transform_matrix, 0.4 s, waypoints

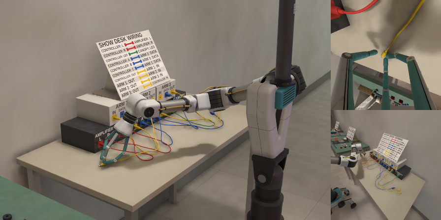R 684 159 25, 27 44 -85, -92 37 -10, 20, tips 0 -36 199, 6 3 199, -6 3 199. Base. Camera -568 1484 940, 54 -76 -35, -81 -58 1
matrix: -0.273 -0.922 0.273 0.684 -0.815 0.373 0.443 0.159 -0.511 -0.101 -0.854 0.025; gripper: 0.020; thumb: 0.000 -0.036 0.199; index: 0.006 0.003 0.199; middle: -0.006 0.003 0.199
base: 0.000 0.000 0.000

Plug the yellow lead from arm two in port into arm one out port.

matrix: -0.266 -0.925 0.270 0.684 -0.817 0.365 0.446 0.158 -0.512 -0.102 -0.853 0.006; thumb: 0.000 -0.035 0.199
